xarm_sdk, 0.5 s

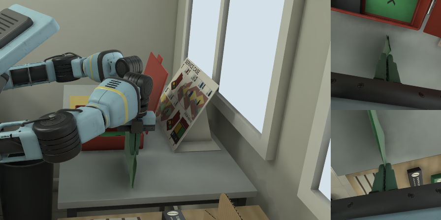R 610 -115 971, 0 0 -100, 100 0 0, 2. L 611 84 970, 0 0 -100, 100 -1 0, 2. Base. Camera 438 -1217 1533, 21 91 -36, 98 -20 7
right.set_servo_cartesian([609.9, -115.4, 971.2, 179.9, 0.0, 89.8])
right.set_gripper_position(17)
left.set_servo_cartesian([610.7, 83.9, 970.4, 180.0, 0.1, 89.6])
left.set_gripper_position(16)
base.move(0.0, 0.0, 0.0)

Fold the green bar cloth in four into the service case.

right.set_servo_cartesian([609.9, -115.6, 971.1, 180.0, 0.0, 89.8])
right.set_gripper_position(0)
left.set_servo_cartesian([610.6, 84.1, 970.2, 180.0, 0.1, 89.6])
left.set_gripper_position(0)
base.move(0.1, 0.2, 0.0)
